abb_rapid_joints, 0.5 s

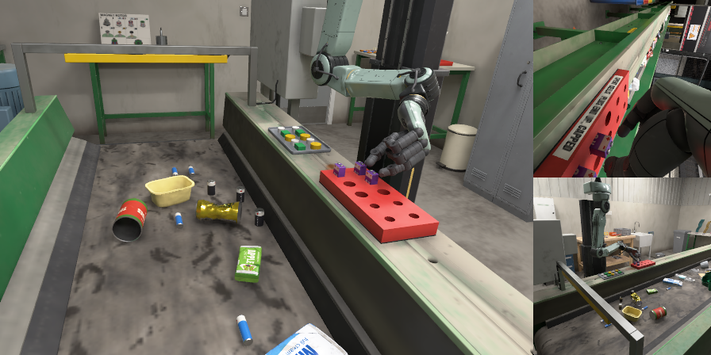R joints -105 -17 116 -56 -70 -1, 187 374 271, 83 2 -56, -4 100 -2, 18, tips 20 30 149, 20 82 150, 8 52 88, -14 48 78. Torso joints 791. Base. Camera 681 1051 590, -30 -86 -41, -95 30 5
MoveAbsJ [-105.4,-17.4,115.9,-56.4,-69.5,-0.9], vmax, fine, tool0;
g_MoveTo 18.4;
Set_thumb [19.8,29.7,148.6];
Set_index [20.3,82.1,150.4];
Set_middle [8.4,52.3,87.9];
Set_ring [-13.5,48.1,78.5];
Set_torso [791.3];
Set_base [0.0,0.0,0.0];

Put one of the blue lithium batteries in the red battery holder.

MoveAbsJ [-106.0,-16.8,118.5,-55.8,-72.1,-3.0], vmax, fine, tool0;
g_MoveTo 18.3;
Set_thumb [19.5,30.0,148.6];
Set_index [20.3,82.1,150.3];
Set_middle [7.4,52.4,89.2];
Set_ring [-13.6,48.0,78.9];
